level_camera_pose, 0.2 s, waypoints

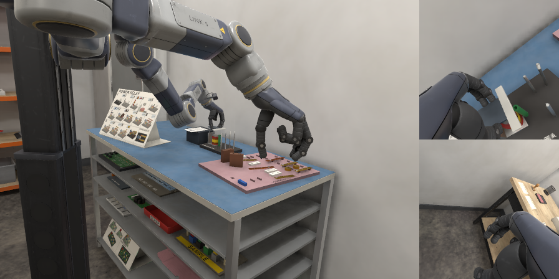R 151 171 577, 1 100 0, 100 -1 0, 49, tips 15 14 125, 24 79 126, 6 78 125, -10 40 66, -21 40 60. L 44 313 1486, 0 100 -1, -78 0 -62, 35, tips 15 -22 124, 23 -71 126, 6 -71 125, -10 -42 56, -22 -42 51. Base. Camera 428, 1 25 97, 100 -4 0
R538543394501600500600499500049t500500500i500500500m500500500r500500500l500500500 L511578622500600499422500438035t500500500i500500500m500500500r500500500l500500500 B500500500

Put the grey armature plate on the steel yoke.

R538543394500600500600499500049m500499500l500500499 L511580622500600500422500438020t502480495i499511498m500510497
